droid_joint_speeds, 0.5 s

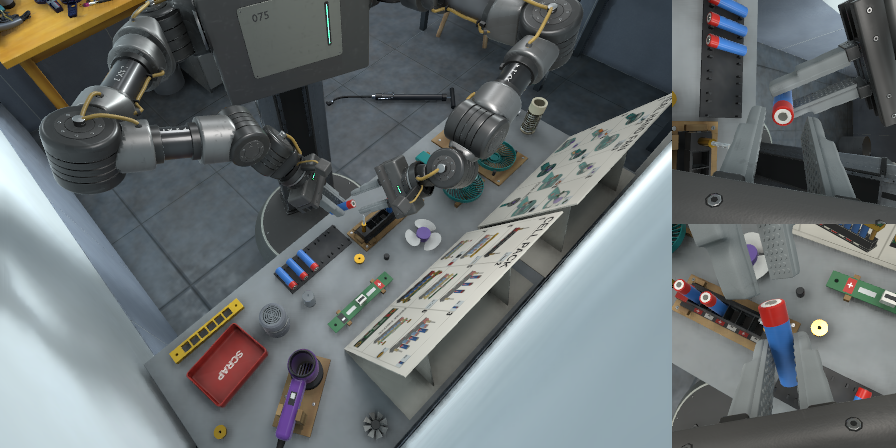R joints 102 25 -113 130 -39 -26 -55, 453 -29 167, 31 53 -79, 87 -50 0, 17. L joints 95 26 -105 95 -36 41 108, 478 14 201, -39 -68 -62, -77 -12 63, 30. Torso joints 730. Base. Camera 944 -168 924, -51 13 -85, 35 94 -6

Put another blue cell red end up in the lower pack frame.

[0.00, -0.01, 0.00, 0.00, 0.00, 0.00, 0.00, 1.00, -0.07, -0.05, 0.01, 0.02, 0.02, -0.09, 0.01, 0.73, 0.000, 0.000, 0.000, 0.000]
